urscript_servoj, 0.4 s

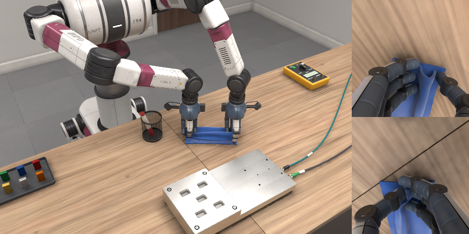R joints 93 -12 67 72 -89 -68 -64, 473 146 25, 0 0 -100, -86 51 0, 5, tips 0 -15 145, 23 -8 143, 0 7 145, -23 -3 143. L joints 123 -5 -14 93 36 -26 115, 561 295 25, 1 0 -100, 86 -51 1, 32, tips 0 50 145, 23 4 143, 0 1 143, -23 7 143. Torso joints 179. Camera 1339 -414 920, -68 39 -62, 51 86 -1
servoj([1.6293, -0.2087, 1.1709, 1.2615, -1.5461, -1.1826, -1.1229]) # right
rq_move(246) # right
set_thumb([0.000, -0.015, 0.145]) # right
set_index([0.023, -0.008, 0.143]) # right
set_middle([0.000, 0.007, 0.145]) # right
set_ring([-0.023, -0.003, 0.143]) # right
servoj([2.1383, -0.0815, -0.2449, 1.6156, 0.6245, -0.4553, 2.0058]) # left
rq_move(190) # left
set_thumb([0.000, 0.050, 0.145]) # left
set_index([0.023, 0.004, 0.143]) # left
set_middle([0.000, 0.001, 0.143]) # left
set_ring([-0.023, 0.007, 0.143]) # left
set_torso([0.179])

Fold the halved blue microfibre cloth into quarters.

servoj([1.6288, -0.2090, 1.1705, 1.2603, -1.5465, -1.1826, -1.1234]) # right
rq_move(221) # right
set_thumb([0.000, -0.035, 0.148]) # right
set_middle([0.000, 0.002, 0.144]) # right
rq_move(191) # left
set_index([0.023, 0.004, 0.142]) # left
set_middle([0.000, 0.000, 0.143]) # left
